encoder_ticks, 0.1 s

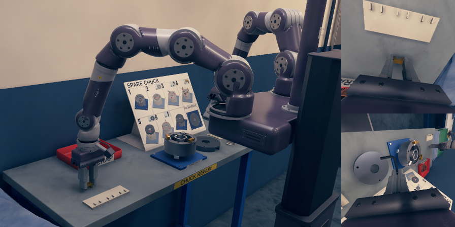R joints 21 26 58 77 53 55 -68, 389 -161 144, -2 70 -71, -1 71 71, 5. L joints 36 62 16 83 0 19 -34, 404 435 23, 0 0 -100, -3 100 0, 27. Torso joints 857. Base. Camera -486 1050 616, 64 -71 -30, -73 -68 7
2293,2343,2707,2919,2648,2672,1278,5,2454,2756,2229,2996,2051,2261,1657,27,857,0,0,2048

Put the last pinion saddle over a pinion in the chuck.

2293,2342,2707,2919,2648,2672,1278,0,2452,2742,2229,3007,2051,2264,1659,21,857,0,0,2048
